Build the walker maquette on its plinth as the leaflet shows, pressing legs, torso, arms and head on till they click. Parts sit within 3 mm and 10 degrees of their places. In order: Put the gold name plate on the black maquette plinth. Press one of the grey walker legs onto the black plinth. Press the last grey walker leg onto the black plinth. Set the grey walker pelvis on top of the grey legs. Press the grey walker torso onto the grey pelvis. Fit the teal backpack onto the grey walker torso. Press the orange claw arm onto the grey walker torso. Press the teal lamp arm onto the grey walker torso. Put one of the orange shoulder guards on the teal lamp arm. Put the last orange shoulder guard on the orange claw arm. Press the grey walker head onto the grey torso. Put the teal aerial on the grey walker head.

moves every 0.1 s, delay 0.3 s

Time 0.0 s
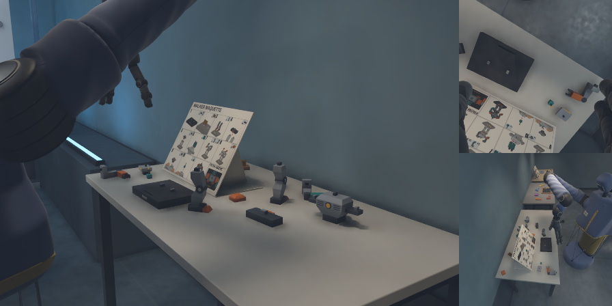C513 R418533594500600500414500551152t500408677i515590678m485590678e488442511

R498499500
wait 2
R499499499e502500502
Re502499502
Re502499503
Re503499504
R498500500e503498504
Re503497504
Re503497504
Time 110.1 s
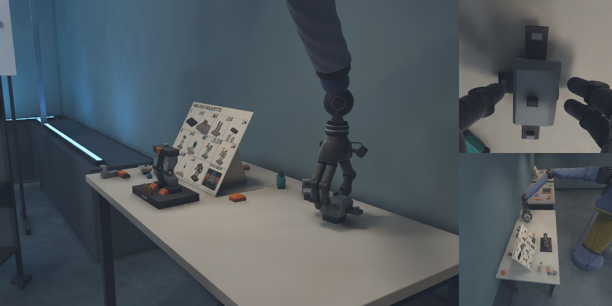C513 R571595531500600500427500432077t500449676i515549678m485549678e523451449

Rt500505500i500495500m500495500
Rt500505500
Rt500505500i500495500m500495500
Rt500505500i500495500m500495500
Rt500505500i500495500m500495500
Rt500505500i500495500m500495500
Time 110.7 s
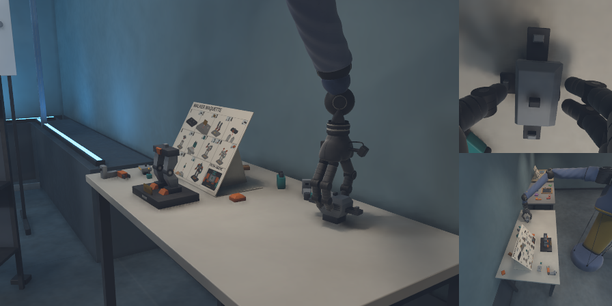C513 R571594531500600500427500432069t500453676i515545678m485545678e523451449

Rt500505500i500495500m500495500
Rt500505500i500495500m500495500
Rt500505500i500495500m500495500
Rt500505500i500495500m500501500
Rt500505499i500496499m500496499
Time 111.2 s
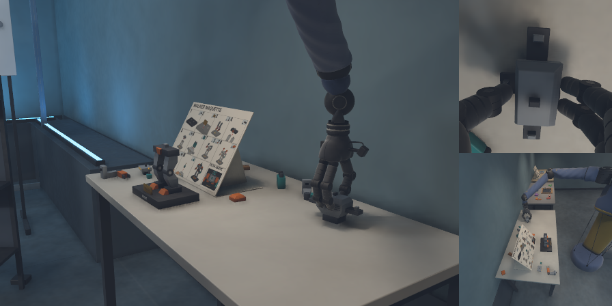C513 R571594531500600500427500432056t500460677i515539678m485539678e523451449

Rt500515496i500488497m500488497
Rt500524492i500481495m500480495
Rt500526491i500479494m500479495
Rt500526491i500478494m500479495
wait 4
R498496499
hold
hold
hold
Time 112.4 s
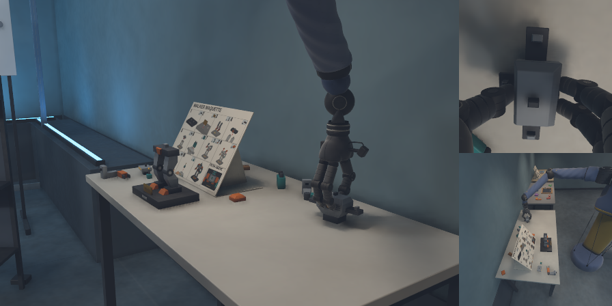C513 R571595531500600500427500432048t500465676i515535678m485535678e523451449

R499495499
R500491499
R500487500
R499485500
R498486500
R498489500
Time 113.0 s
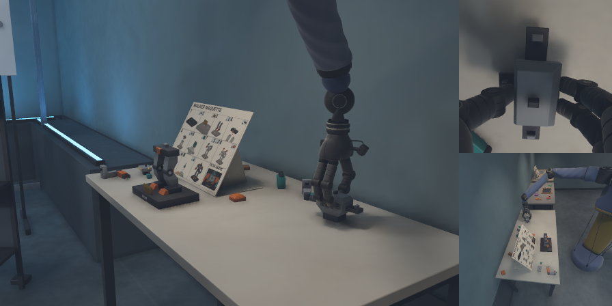C513 R571593531500600500427500432048t500465676i515535678m485535678e523450448

R498493499
hold
hold
hold
hold
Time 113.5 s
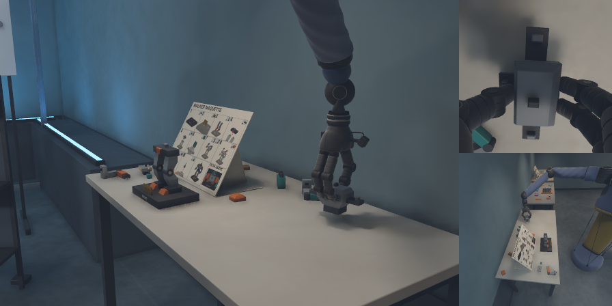C513 R571588532500600500427500432048t500465676i515535678m485535678e523449447

R497486500
R494474501
R484463505500501500500
R474459509500502500500
R464461515
R458467518500502501500
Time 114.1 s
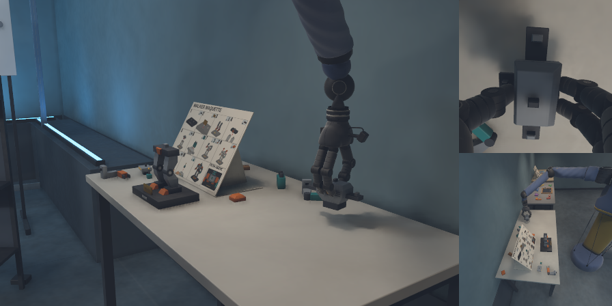C513 R570584532500600500427500432048t500465676i515535678m485535678e523447444

R454473520
R453478520499502501500e498491514
R450483520e498491517
R449485520500501501500e498494516
R450488520500501501500e498498518
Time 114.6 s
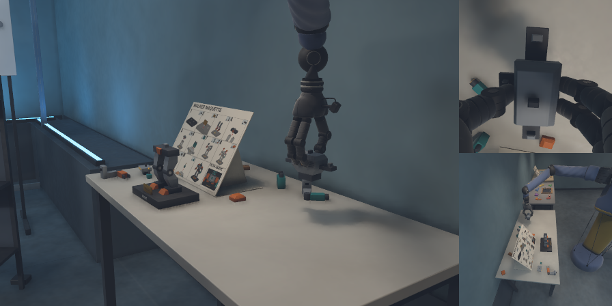C513 R555567539501600501425501434048t500465676i515535678m485535678e524444440

R452489521500502500500e497496522
R452490521e496495525
R451489522500501501500e495495527
R450487521500501501500
R449488521500502501500
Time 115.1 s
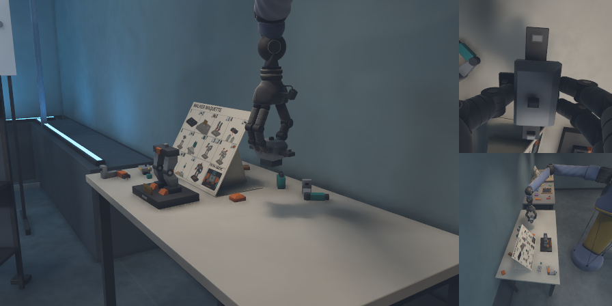C513 R526559551501600500423501437048t500465676i515535678m485535678e523440447

R449488520
R450488521500501501500e491494533
R451488521500501501500e490492533
R451488520500502500500
R451488518
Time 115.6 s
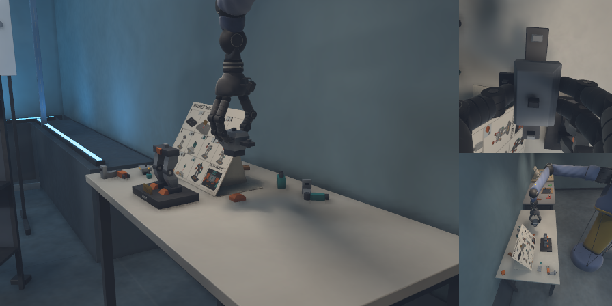C513 R500554563500600500421501439048t500465676i515535678m485535678e520437461

R450487518500501501500e486483534
R450487519500501501500e484481536
R449486522500502500500e482486538
R450490519e483495535
R455493517500501501500e483498532
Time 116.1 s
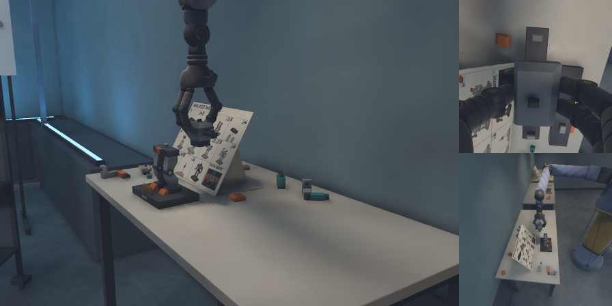C513 R474549574500600500419500441048t500465676i515535678m485535678e514432479

R468501510
R482507504
R492505500501501500500
R497500499
hold
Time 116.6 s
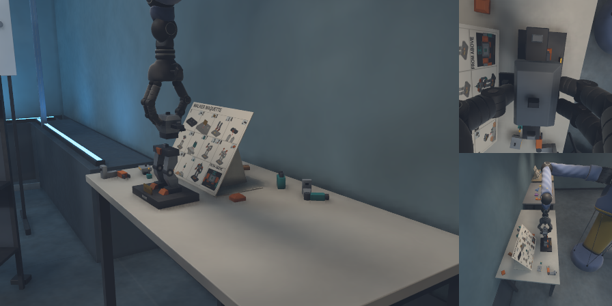C513 R451546584500600500418500443048t500465676i515535678m485535678e505427496

hold
hold
hold
R499498499
R500499499
hold
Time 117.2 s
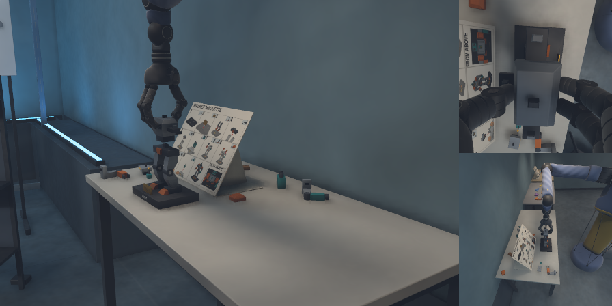C513 R449548584500600501418500443048t500465676i515535678m485535678e504428498

hold
hold
R498500499
R497502499
R498502499
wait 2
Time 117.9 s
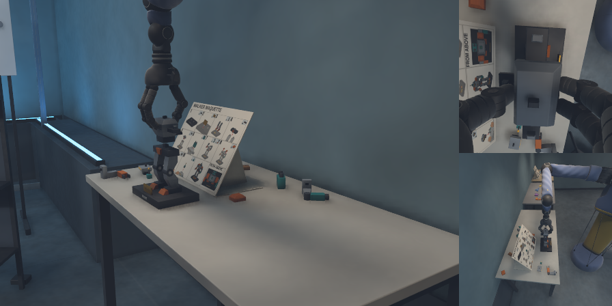C513 R449549584500600501418500443048t500465676i515535678m485535678e504429498

hold
R499500499
R499502500
R499504500
R499505499
R499506499
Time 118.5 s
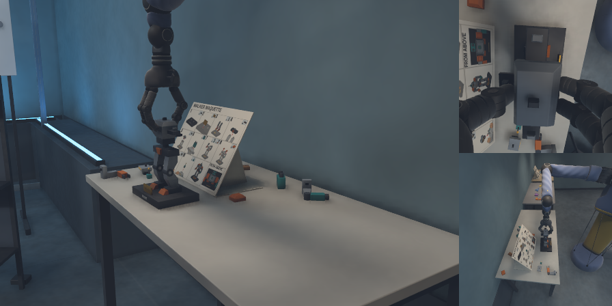C513 R449550584500600501418500443048t500465676i515535678m485535678e504429498

R499506499
R498503499
hold
R499503499
hold
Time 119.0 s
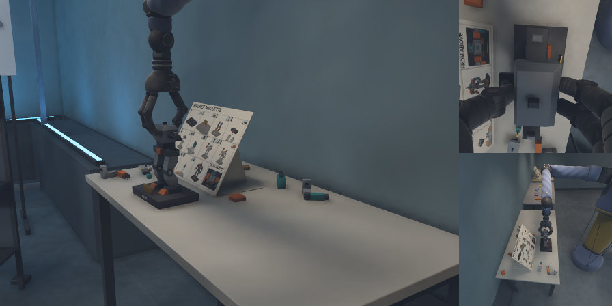C513 R449554584500600500418500443048t500465676i515535678m485535678e504431498

R499502499
R499499499
R499496499
R499496499
R499496499
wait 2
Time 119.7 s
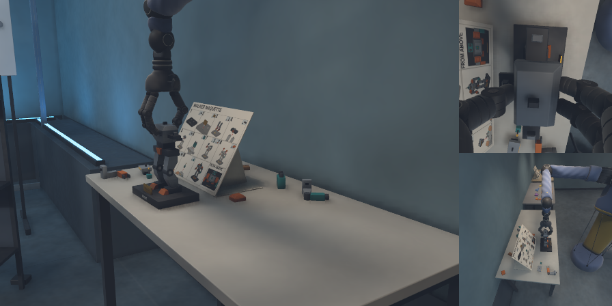C513 R449554584500600500418500443048t500465676i515535678m485535678e504431498

hold
hold
R499497499
R499496500
hold
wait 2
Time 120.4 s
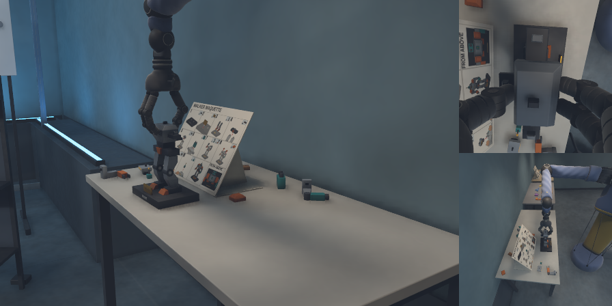C513 R449553584500600500418500443048t500465676i515535678m485535678e504431498

R499500499
R499502499t500519495i500484496m500484496
R499502499t500507499i500494499m500494499
Rt500499500i500501500m500501500
Rt500498500i500502500m500502500
Rt500497500i500503500m500503500
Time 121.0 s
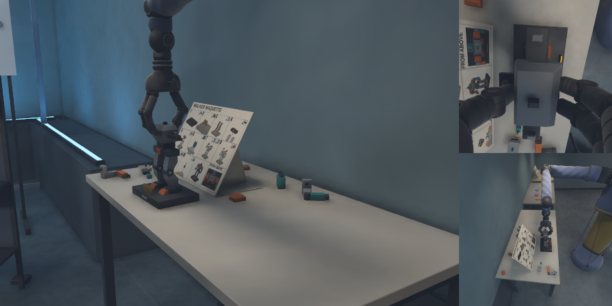C513 R449554584500600500418500443048t500465676i515536678m485536678e504431498

Rt500496500i500504500m500504500
Rt500489500i500510500m500510500
Ri500508500m500508500
Rt500493500
hold
hold
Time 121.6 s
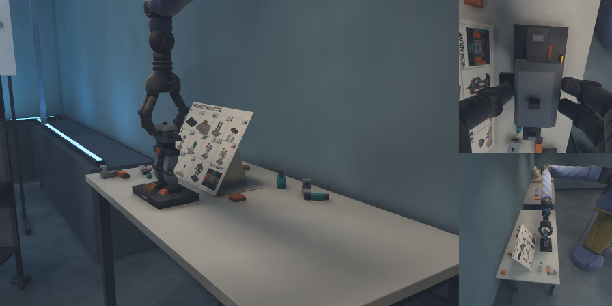C513 R449554585500600500418500443059t500459676i515541678m485541678e504432499

hold
R499487499e499493500
R500475499
R503468498e501483494
R510469495t500504500i500496500m500496500e501476491
R526475489i500497500m500497500e508481479
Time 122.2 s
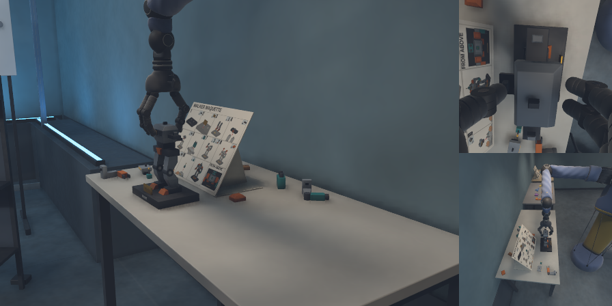C513 R449553584500600500418500443072t500452676i515547678m485547678e504430498

R542483482t500512498i500491499m500491499e516495467
R550492479t500502500i500499500m500499500e518504464
R551494481t500510498i500491499m500492499e516505466
R551496483t500496501i500501501m500501501e514506468
R552496486500499499500e512507471
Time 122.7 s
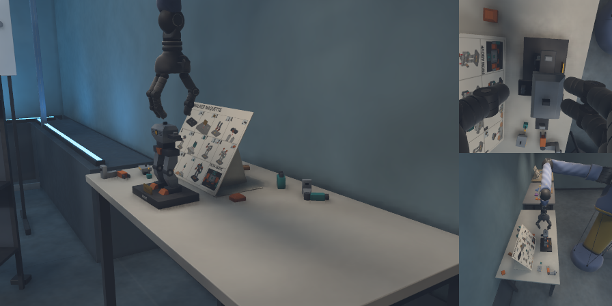C513 R460539580500600501418500443064t500457676i515543678m485543678e509421488

R553496492500494499500e508504479
R554495499500489499500e504502489
R554494508500485499500
R552494516500483499500
R546494526500482499500e490494526
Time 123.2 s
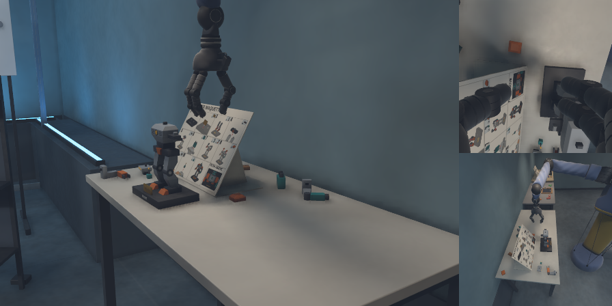C513 R489538573499600501420500440061t500458676i515541678m485541678e516423471

R541495535500482498500
R537501540500482498500
R537511540501481498500
R536522536501481498500
R534530531501481498500
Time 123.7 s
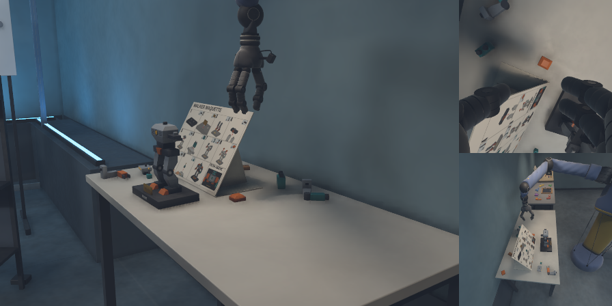C513 R516536583499600500442499419062t500457676i515541678m485541678e513421478

R529537526501481498500
R524541522501482498500e475529545
R519545519501482498500
R514547517502481499500
R509551514502481499500e475554532
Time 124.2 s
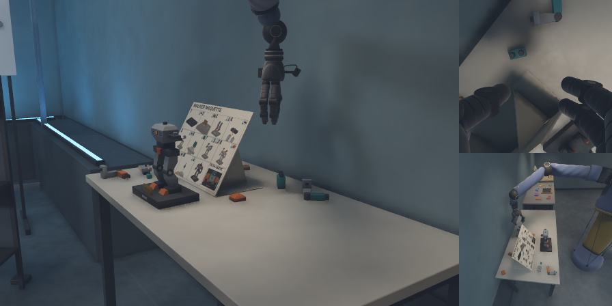C513 R536549602499600499473499404062t500457676i515541678m485541678e502428502

R506551511501482498500e473562531
R504546506501485498500e472563528
R502537504501488499500e471553524
R501526501501491499500e474540520
R498516500501494499500e480531516
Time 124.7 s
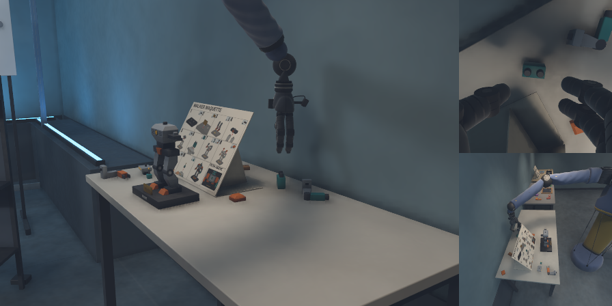C513 R544575611500600499507499400062t500457676i515541678m485541678e489449520

R499505498e486521510
R497502497e489516508
Re490513508
hold
R496500497
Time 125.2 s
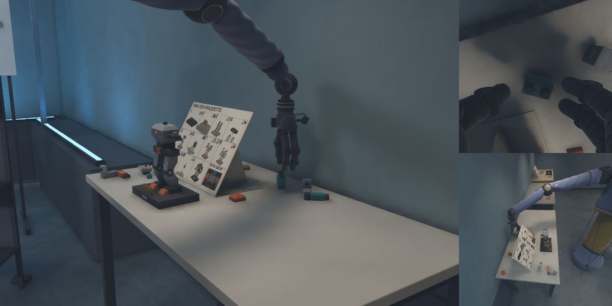C513 R547588612500600500522500402062t500457676i515541678m485541678e482464526

R495508495
R494517493500501500500
R495521493
R496520495
R497514496
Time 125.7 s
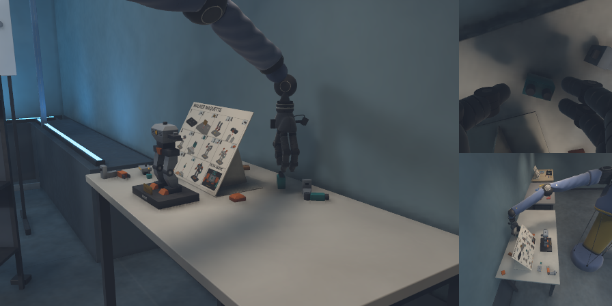C513 R546590613500600500522500402062t500457676i515541678m485541678e482465526

R497508496
R496502496
hold
hold
hold
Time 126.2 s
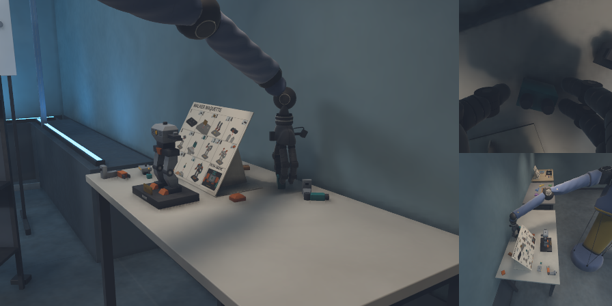C513 R545600612500600500521500402062t500457676i515541678m485541678e477473528

R497498496t500504500i500495500m500496500
Rt500512500i500488500m500488500
Ri500488500m500488500
Rt500502500i500498500m500498500
Rt500509498i500492498m500492498
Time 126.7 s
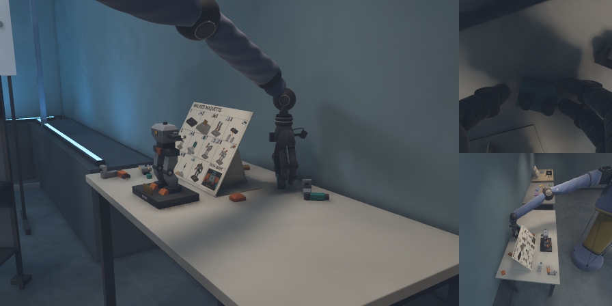C513 R545600612500600500521500402059t500458676i515540678m485540678e477474528

Rt500518495i500486496m500485496
Rt500527491i500479494m500479494
Rt500523492i500485495m500478494
Rt500519494i500492498m500478494
Rt500513496i500501501m500479495
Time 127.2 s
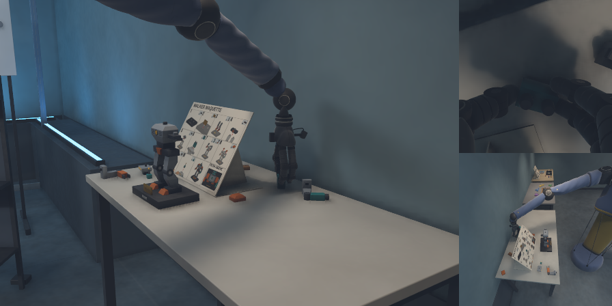C513 R545600612500600500521500402036t500470676i515523676m485533678e477474528

Rt500509498i500505503m500482496
Rt500506499i500507503m500485497
Rt500504499i500507502m500487497
R496498494t500502500i500506502m500489498
R496498493t500501499i500505501m500490498
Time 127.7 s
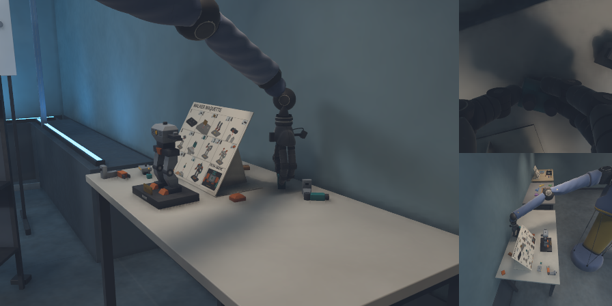C513 R545600612500600500521500402031t500472676i515516675m485535679e477474528

Rt500502500i500504501m500491499
hold
R496497496t500507499i500499500m500490498
Rt500508498
hold
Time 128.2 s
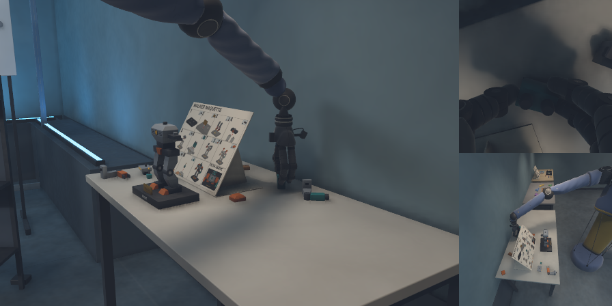C513 R545600611500600500521500402038t500468677i515524677m485533679e479472527

R498495495t500507498m500491498
R498491495t500505499i500501500m500492498
R498486495i500502500
R498484496t500504499m500493498
R497485496
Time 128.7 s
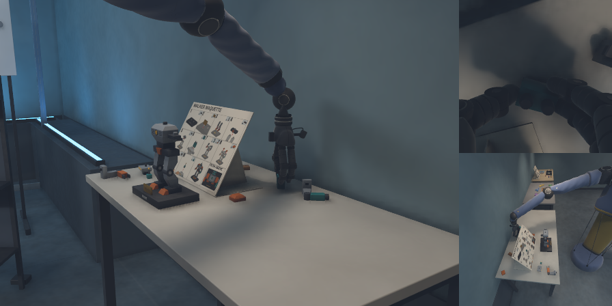C513 R545600611500600500521500402037t500469677i515523677m485533679e480471526

R497490496499500500500m500492498
R498494497t500506498i500499500m500491498
Rt500507498m500490498
Ri500498500
R497497496m500489498
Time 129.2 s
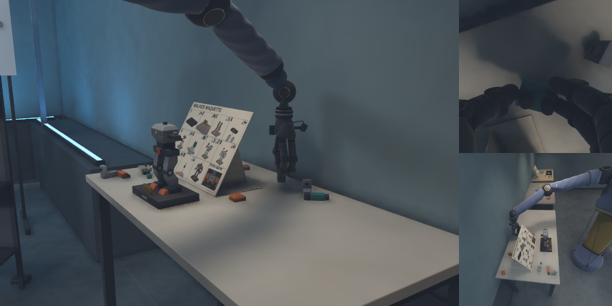C513 R545594611500600500521500402038t500468677i515525677m485533679e483466524

hold
Rm500490498
R498496496t500506499i500501500m500491498
R498486497t500505499
R498472497m500492498
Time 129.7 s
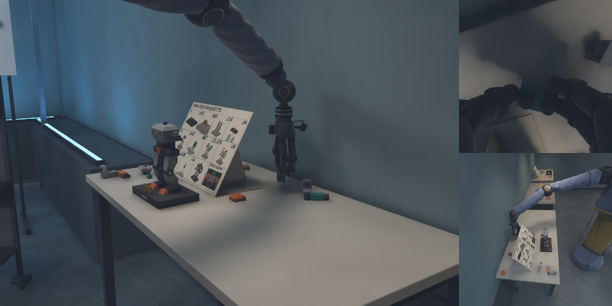C513 R545594611500600500521500402037t500469677i515523677m485533679e483466525

R498457497i500501500
R498447498t500505499
R495443497
R491442497
R488443497
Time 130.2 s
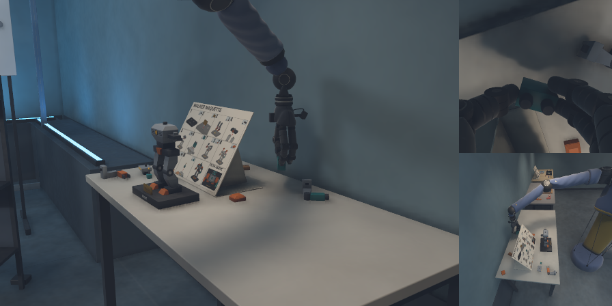C513 R545581611501600500521500402037t500468677i515524677m485533679e488457521

R487444497
R485445497
R482447495
R475450493499497501500
R468453492499494501500
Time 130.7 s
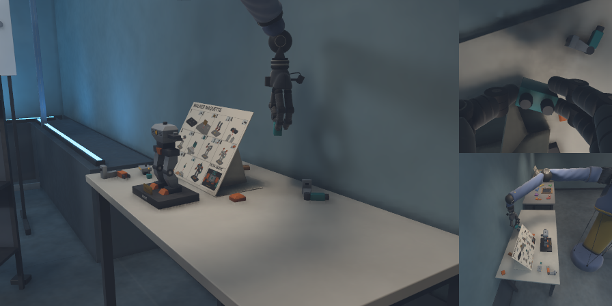C513 R541551610501600500521500402038t500468677i515524677m485533679e495436513

R460461490499489501500
R452471490498485501500
R449484488498484501500
R446492488498483501500e501490494
R444497485498483502500
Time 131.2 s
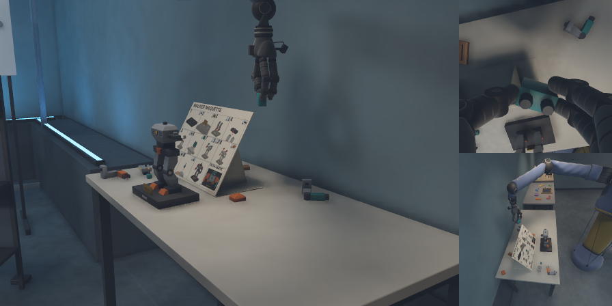C513 R525528607501600500533500405038t500468677i515524677m485533679e500420502

R443497486498483502500
R442497486499483502500
R441497487499483502500
R442502488499485502500e496498506
R443508489499487502500e495500509
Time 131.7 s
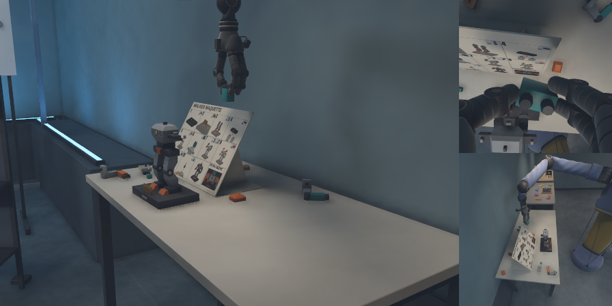C513 R497524600500600498560498420038t500468677i515524677m485533679e503414495

R446517489e495507512
R450527489499498501500e496514513
R462537490e497519513
R476542492e498523512
R488537494e500519507
